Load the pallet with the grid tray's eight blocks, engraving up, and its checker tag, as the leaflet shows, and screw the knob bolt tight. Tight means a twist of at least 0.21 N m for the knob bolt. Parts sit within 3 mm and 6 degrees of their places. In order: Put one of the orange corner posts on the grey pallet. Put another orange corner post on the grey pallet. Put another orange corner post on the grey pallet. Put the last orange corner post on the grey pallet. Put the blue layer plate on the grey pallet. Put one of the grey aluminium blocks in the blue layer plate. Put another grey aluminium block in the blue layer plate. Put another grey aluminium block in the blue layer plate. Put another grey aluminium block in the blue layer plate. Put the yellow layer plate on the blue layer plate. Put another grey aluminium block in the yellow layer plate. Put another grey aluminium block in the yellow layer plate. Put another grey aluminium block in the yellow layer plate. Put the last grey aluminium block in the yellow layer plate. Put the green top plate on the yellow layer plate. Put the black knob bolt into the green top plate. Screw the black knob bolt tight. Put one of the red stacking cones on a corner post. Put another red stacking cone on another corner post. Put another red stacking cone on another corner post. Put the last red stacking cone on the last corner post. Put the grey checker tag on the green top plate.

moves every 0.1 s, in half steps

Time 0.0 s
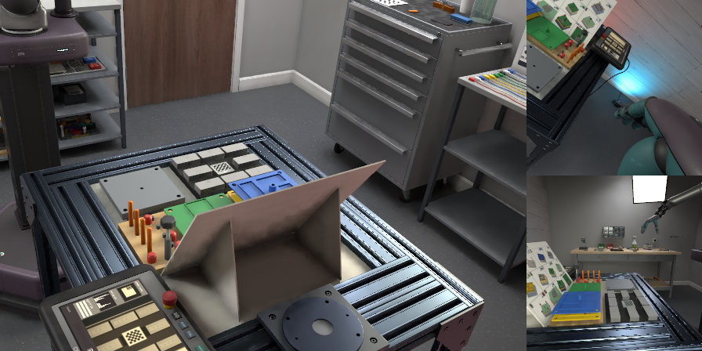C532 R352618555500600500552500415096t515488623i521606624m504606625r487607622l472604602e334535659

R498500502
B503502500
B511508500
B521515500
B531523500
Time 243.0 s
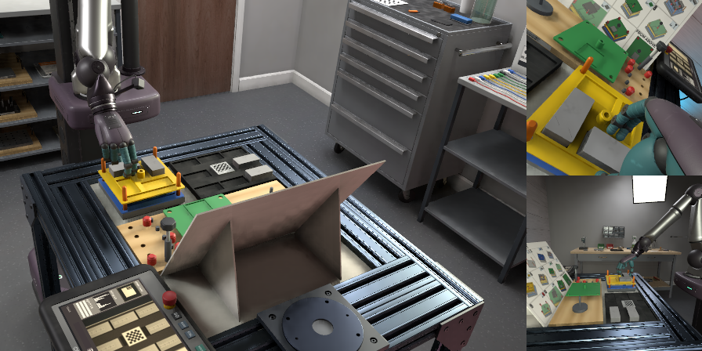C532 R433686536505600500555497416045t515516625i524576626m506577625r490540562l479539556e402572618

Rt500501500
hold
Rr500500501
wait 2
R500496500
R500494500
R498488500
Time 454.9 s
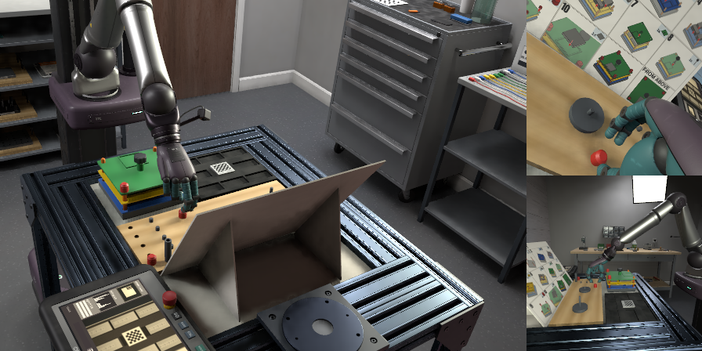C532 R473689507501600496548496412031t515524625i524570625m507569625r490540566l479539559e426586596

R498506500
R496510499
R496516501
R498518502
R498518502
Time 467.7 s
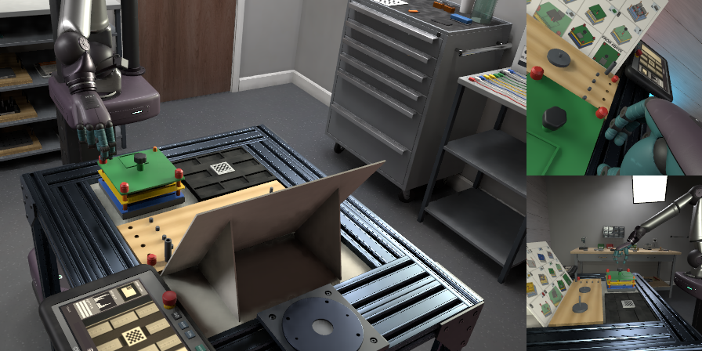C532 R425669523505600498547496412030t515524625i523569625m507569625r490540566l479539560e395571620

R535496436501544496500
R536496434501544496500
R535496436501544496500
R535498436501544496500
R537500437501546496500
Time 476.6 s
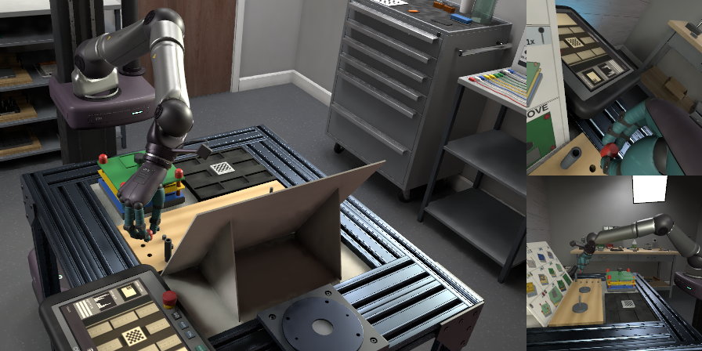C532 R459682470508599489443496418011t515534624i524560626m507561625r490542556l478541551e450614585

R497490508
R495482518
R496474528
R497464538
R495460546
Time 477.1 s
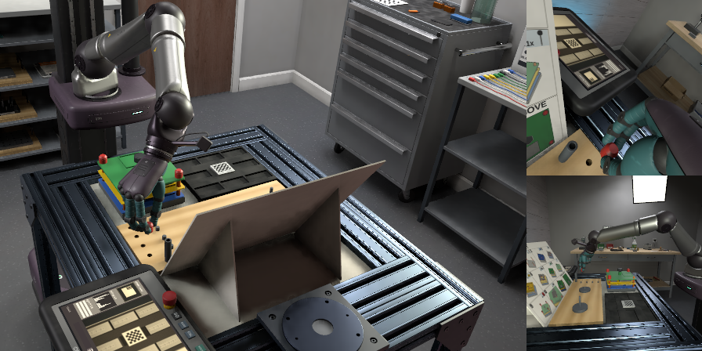C532 R459679474508599489443496418011t515534624i524560626m507561625r490542556l478541551e450610589

R496458556
R495460566
R495466576498500498500
R494472582
R492476588498502498500
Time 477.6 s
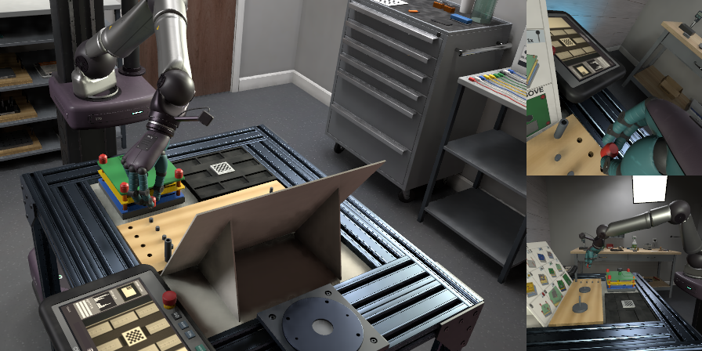C532 R458672485509599488443496418011t515534624i524560626m507561625r490542556l478541551e450600602

R491476592498502498500
R490478596
R490480598498500498500
R488488601
R483492603
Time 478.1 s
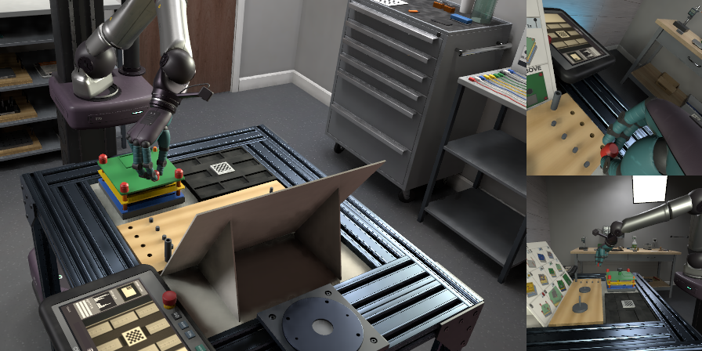C532 R457668506511599487443495418011t515535624i524560626m507561625r490542556l478541551e447591619

R479496602
R479498604
R481500602t502511497i499493498l500501500
R485500603e468480584
R486500601
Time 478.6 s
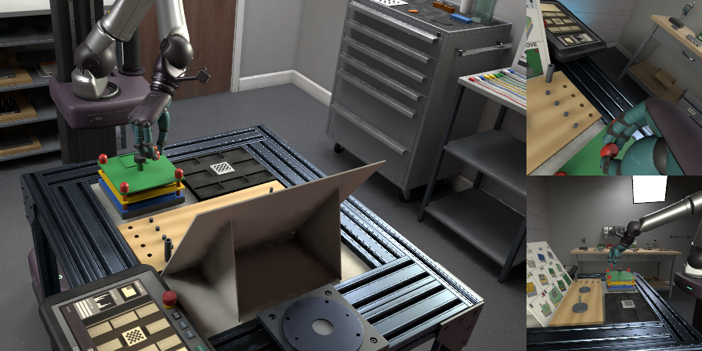C532 R454667524511598486443495418011t515534624i524560626m507561625r490542556l478541551e441584637

R488498599
R487500593
R486504587
R485512577
R484518568
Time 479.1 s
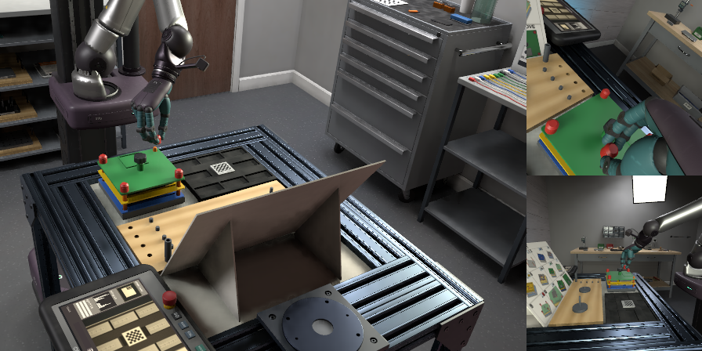C532 R452668545511598487443495418011t515534625i524560626m507561625r490543556l478542551e433582652

R483522560
R482524552
R484526540
R488528531
R493526519
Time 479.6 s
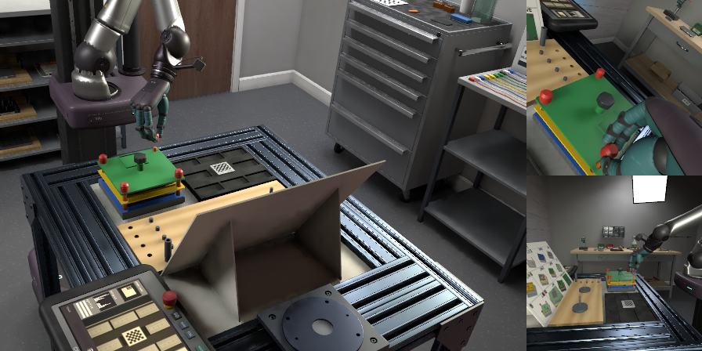C532 R449672554511599487443495418011t515534625i524560626m507561625r490543556l478542551e430582659

R499522510
R499516504
hold
hold
hold
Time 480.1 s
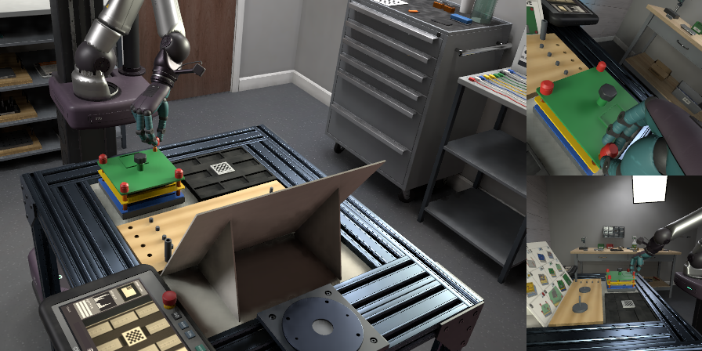C532 R449676556511599487443495418011t515534625i524560626m507561625r490543556l478542551e432583660

hold
R498500500
R498502500i498492497
R498504500
R496506499
R496506499
R496506497
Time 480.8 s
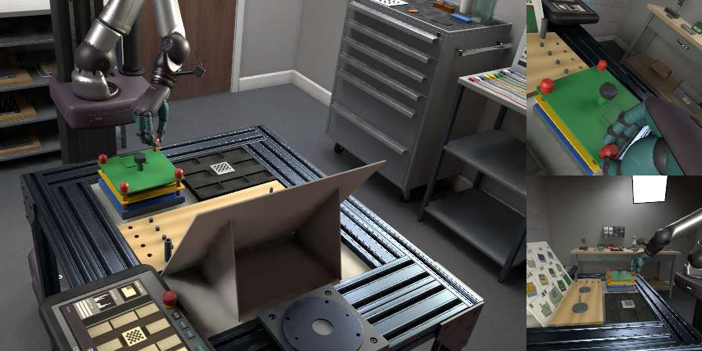C532 R449677556511599487443495418011t515534625i524559625m507560625r490543556l478542551e432584659

R498508498
R498508498
R498506500
hold
hold
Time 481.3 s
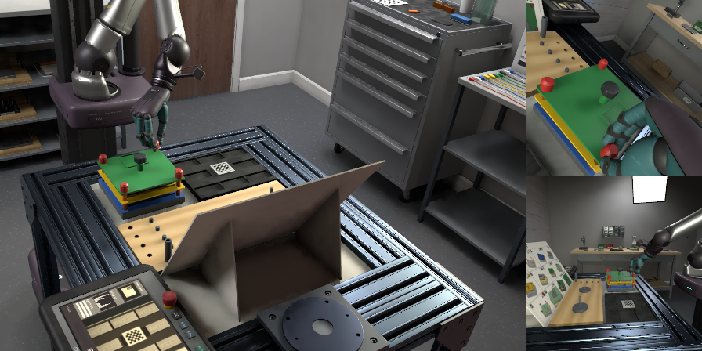C532 R449678555511599487443495418011t515534625i524559625m507560625r490543556l478542551e434584659

hold
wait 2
R496502499
hold
R498504500
R498504498
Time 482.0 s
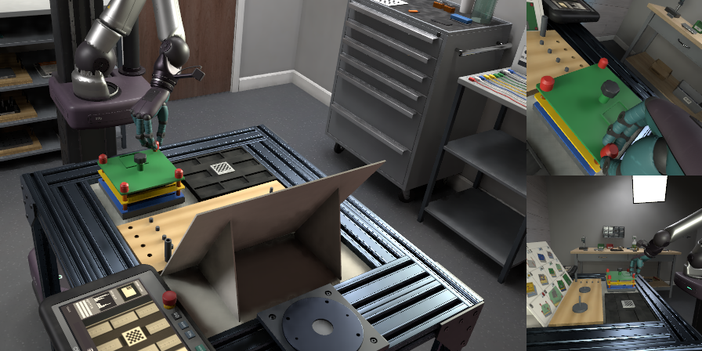C532 R449679555511599487443495418011t515534625i524559625m507560625r490543556l478542551e434584659

R498504498
R498506498
R498506500
R498506500
R498506500
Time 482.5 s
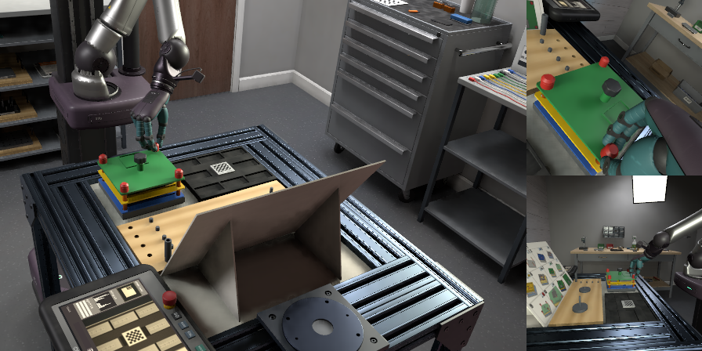C532 R449680555511599487443495418011t515534625i524559625m507560625r490543556l478542551e435585658

R498506500
R496504501
R496504501
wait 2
Rt501509497i499495498m500497498
Rt500503499i500498499m500499499
Rt500499500i500501500m500501500
Rt500497500i500503500m500503500
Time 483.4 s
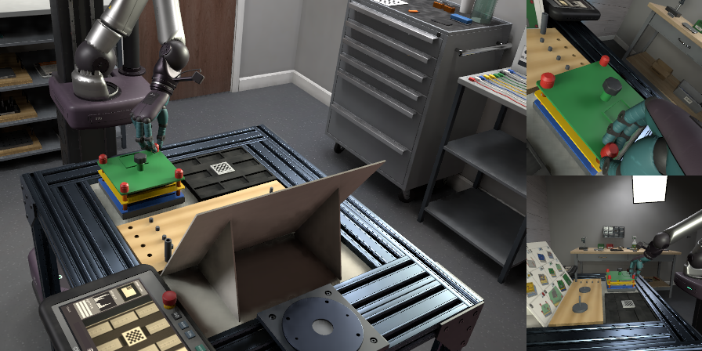C532 R449681555511599487443495418013t515533625i524560625m507561624r490543556l478542551e435585658

Rt500495500i500505500m500505500
Rt500488500i500511500m500513501r500499504l501498504
Rt500490500i500509500m500514501r500499505l500499504
Rt500494500m500512501r500499506l500499504
Rr500499506l500499505
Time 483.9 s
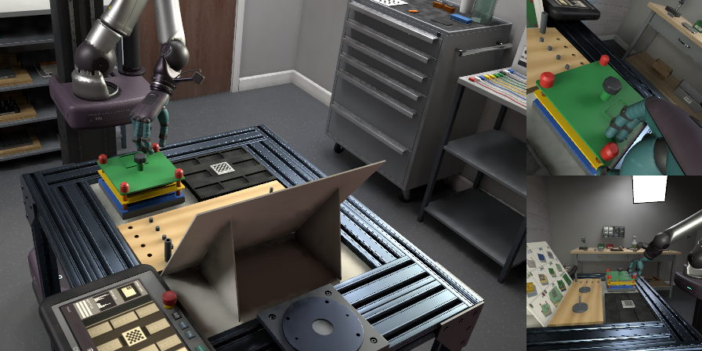C532 R449681555510599487443495418036t515522625i524571625m507575625r490541562l478540555e436585658

Rr500499505
Rm499501501l501499504
R498498500
R498496500m499499501
R498488500m500498501
R498482498m500497500
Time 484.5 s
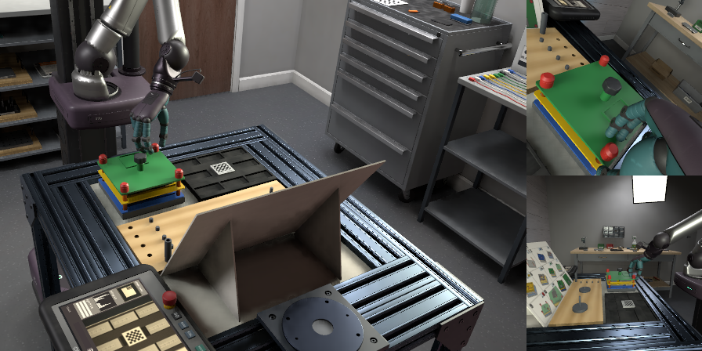C532 R449681555511599487443495418037t515522625i524571625m506576626r490540566l479539560e435585658

R498474500m501496500
R496472499
R496472501m500498499
R498474502
R500478502
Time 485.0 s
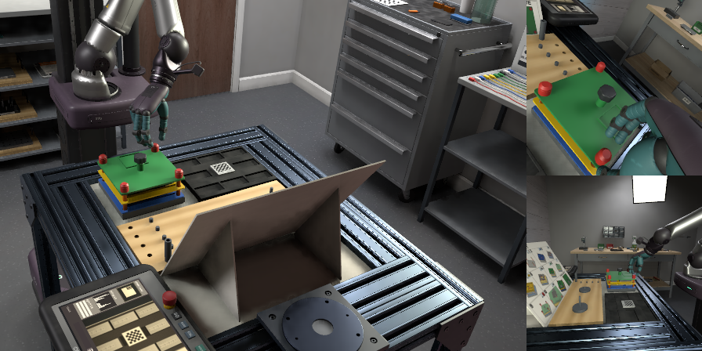C532 R449676555511599487443495418035t515522625i524571625m506572625r490540566l479539560e432583659

hold
R498492500
R498496500
hold
hold
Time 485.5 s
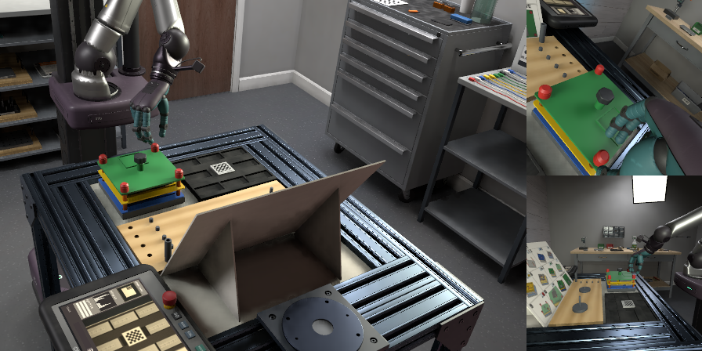C532 R449674555511599487443495418035t515522625i524571625m506572625r490540566l479539560e430583660

R504496501500502500500t500494500i500506500m500506500
R510496501502504502500t500488500i500512500m500512500
R522492503504508503500
R533492507505514505500
R549490509505518505500
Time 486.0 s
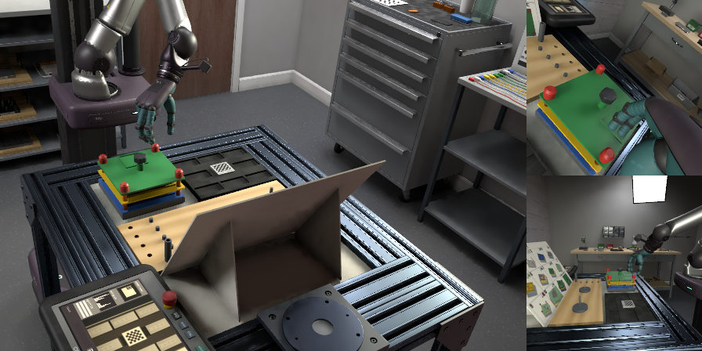C532 R453673556508599488439496421058t515511625i524583625m506583625r490540566l479539560e433584660

R561494513505520505500
R571498514507522505500
R575502515507522505500
R577508513509524505500
R579512513510522503500
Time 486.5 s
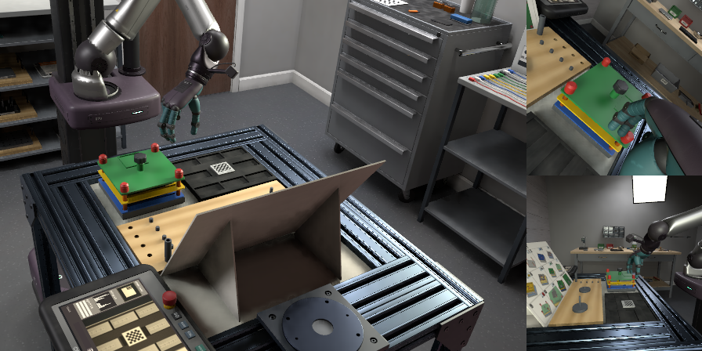C532 R467673559503600492427496431058t515510625i524583625m506584625r490540566l479539560e444591658

R579514513510522503500
R579514515508522503500
R577516515508522503500
R573520514508520503500
R563526511506516503500
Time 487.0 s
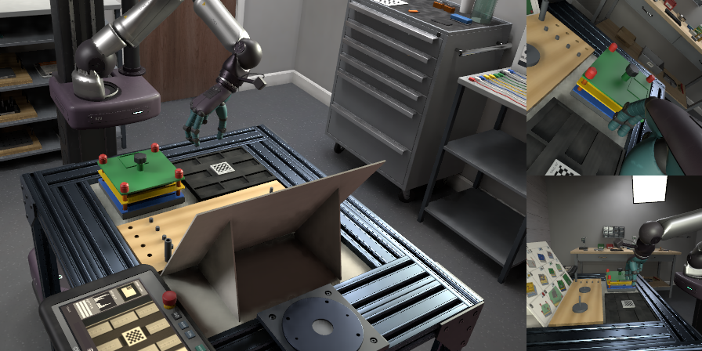C532 R483676562499600497418497443058t515510625i524583625m506584625r490540566l479539560e456601653

R555532510506510503500
R543538508504506501500
R534540505
R526542504
R518540503
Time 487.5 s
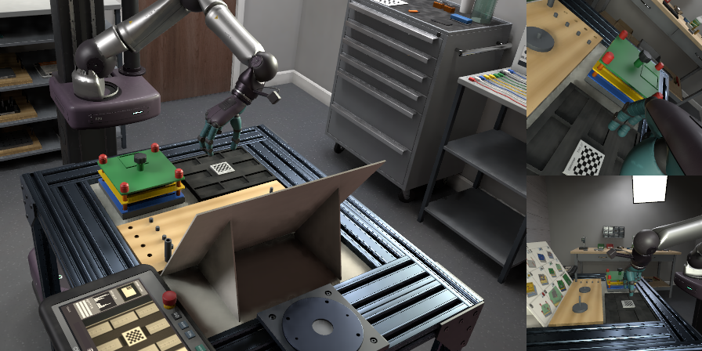C532 R491684563498600499416498446058t515510625i524583625m506584625r490540566l479539560e463608650

R514536504
R508528503
R502520502
hold
hold
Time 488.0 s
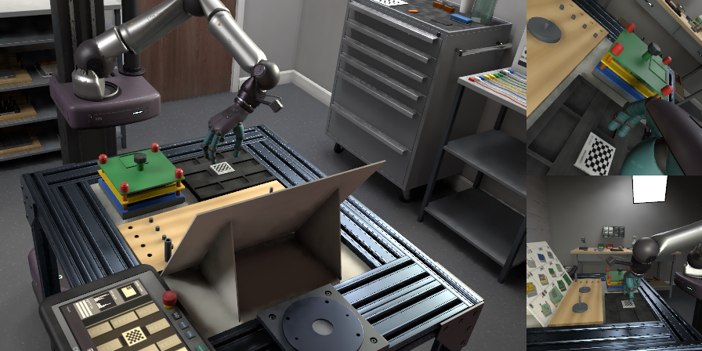C532 R493689563498600499416498446058t515510625i524583625m506584625r490540566l479539560e465611649

R498502500
hold
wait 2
R498500500
R498502500
R496508499
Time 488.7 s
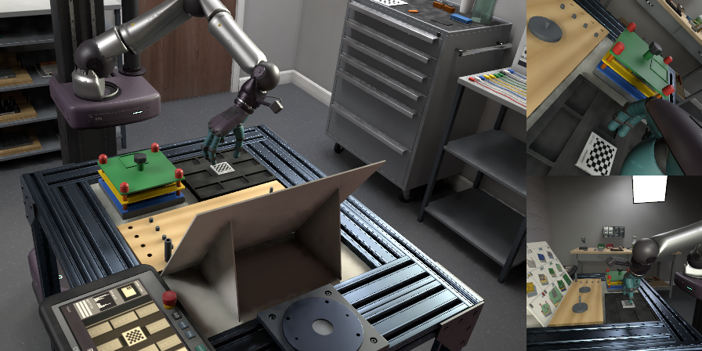C532 R493690563498600499416498446058t515510625i524583625m506584625r490540566l479539560e466611649

R494512499
R494516499
R494518499
R496518499
R496516499
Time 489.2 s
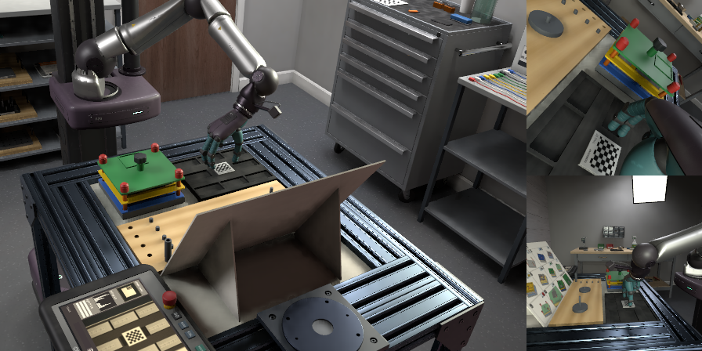C532 R493693563498600499416498446058t515510625i524583625m506584625r490540566l479539560e466613649

R496514499
R498512500
R498508500
R498506502
R498504502
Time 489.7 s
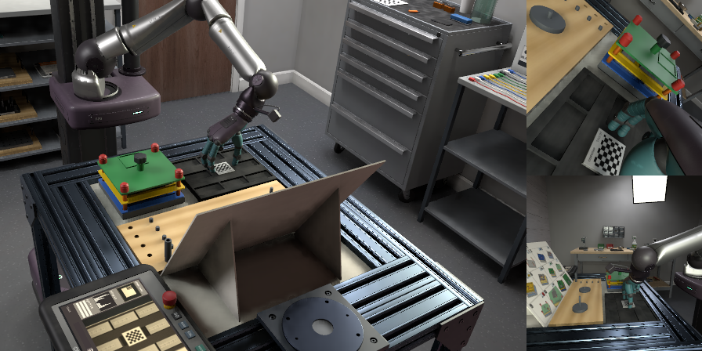C532 R493696563498600499416498446058t515510625i524583625m506584625r490540566l479539560e467614648

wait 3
R496500499
hold
R498500500
hold
R500502500
R498504500
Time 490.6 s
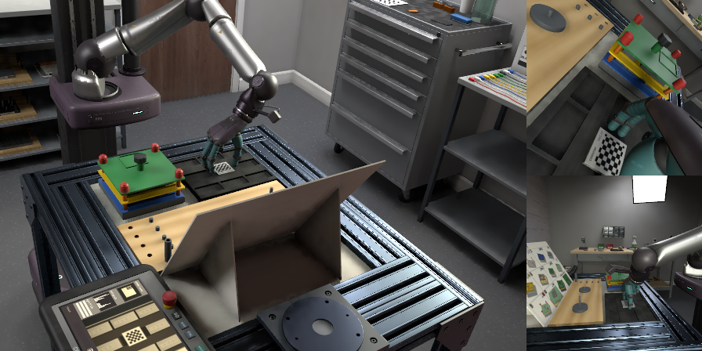C532 R493696563498600499416498446058t515510625i524583625m506584625r490540566l479539560e467614648

hold
hold
R498504502
Rm501500501
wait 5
Rt500505500i500495500m500495500
hold
Ri500495500
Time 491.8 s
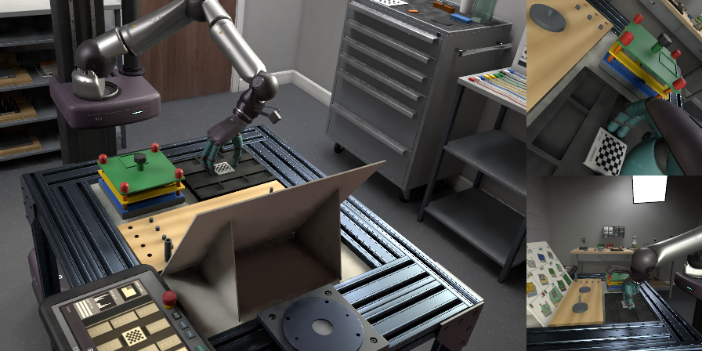C532 R493697563498600499416498446055t515511625i524580625m506582625r490540566l479539560e468614648

Rt500499500i500495500m500495500
Rt500499500i500495500m500495500
Ri500495500
Ri499500500m500495500
Rm500496500
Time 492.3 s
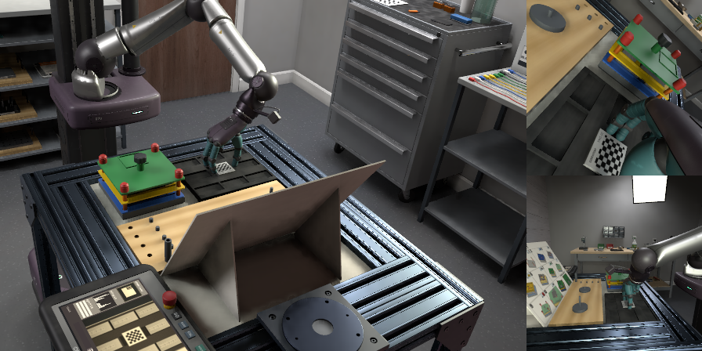C532 R493697562498600499416498446052t515510625i524576625m506576625r490540566l479539560e468614648

Rm500499500
Rt501507500i500496500m500498500l500500499
Rt501508500m500497500r500500498l500500498
Rr500500497
R500502502t501509499i500495499m500496499l500500498
Rt501510499i500494499r500500497l500500498
Rt501512499i500493499m500494499l500500498
R500500502
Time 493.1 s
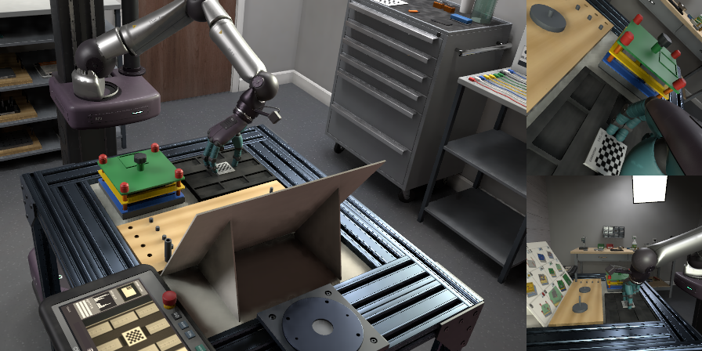C532 R493697563498600499416498446050t515511624i524576625m507576625r490540562l479539557e468614648

Rr500501498l500501498
Rt501508499i499495499m500496499
hold
hold
hold
Rr500500501l500500501
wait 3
R498500500
hold
hold
R498498500500500498500
R498498500503500496500
hold
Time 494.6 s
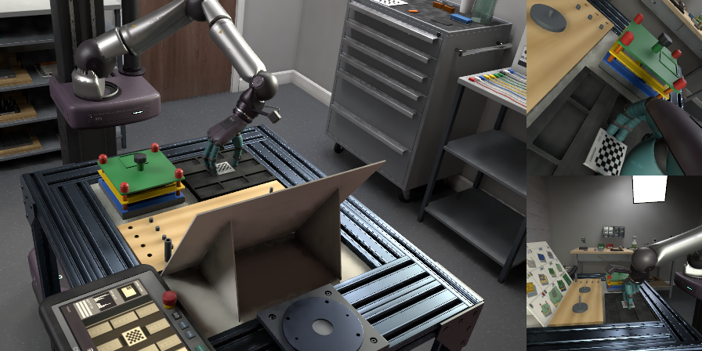C532 R493696563498600499416498446049t515512624i524576625m507576625r490541561l479540555e467614648

R498498502503500496500i500496500m499496499
R500500502t500504500i500495500m499496500
hold
R500500502500500498500t500504500m500495500
Rt500506499i500494499m500494499
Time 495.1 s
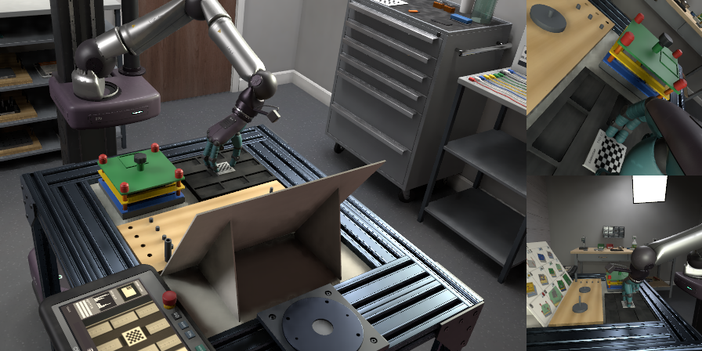C532 R493696562500600500416500446038t516519624i524572625m506573625r490541561l479540555e467613648

Rt500507499m500494499
Rt500507499i500495499m500493498r500500499l500500499
R499504504502500498500t500506499i499494499
Rt500507499m500492498r500501498l500500498
Rt500509499i499493499
Rt501510498m500491498r500501498l500501498
Rt501511498i499492499
Rt501512497m500490497r500500498
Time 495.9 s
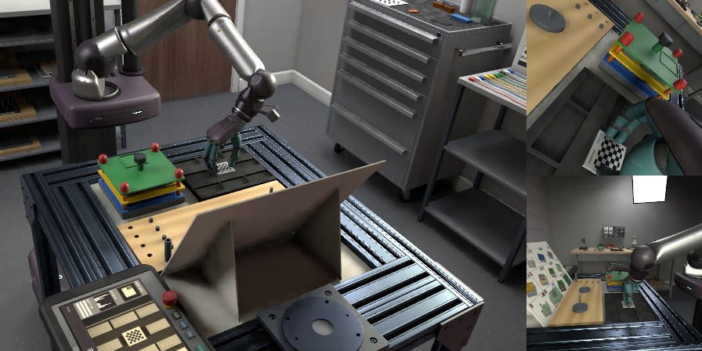C532 R493696562500600500416500446035t516522624i524570625m506572625r490542558l478541553e467613648

Rt501513497i499491498l500501499
hold
Rt500509498i499495499m500494498r500500501l501500501
R501504504t499500500i500503500m500501499r500500504l501498504
Rt499494501i500508500m500506500r500497506l501498506
Rt499492501i500508500m500506500r500498507l500499503
Rt500491501i500508501m500506501l500500502
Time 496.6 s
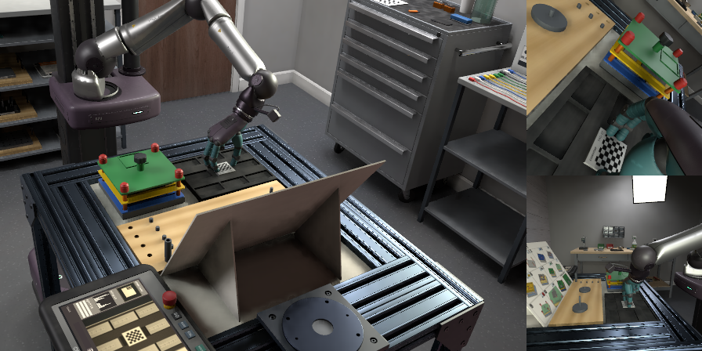C532 R494696563500600500416500446044t515517625i523574625m506577625r490540564l479540557e467613648

R496502501t500496500i500508501r500500502l500500502
Rt500499500i500508501r500500502
Rt500501500i501508501m500499500r500500501
R496498499i500503500l500499501
R498494502i500498500
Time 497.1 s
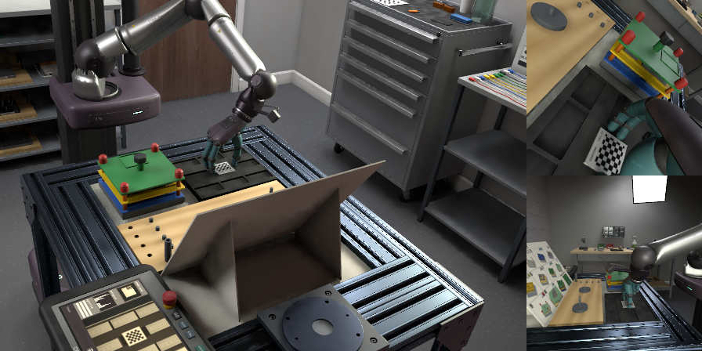C532 R493696563500600501416501446051t515515625i524582626m506579626r490540566l479539559e467613648

R498492502i500496500
R498490502
R498490502
hold
hold
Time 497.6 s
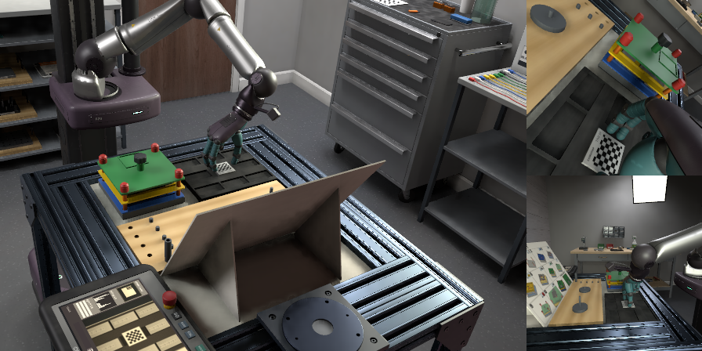C532 R493695563501600501416501446049t515515625i524578626m506579626r490540566l479539559e466612648

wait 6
R496500501498500500500
R496500501498500502500
hold
R496500499
R496500499498500502500
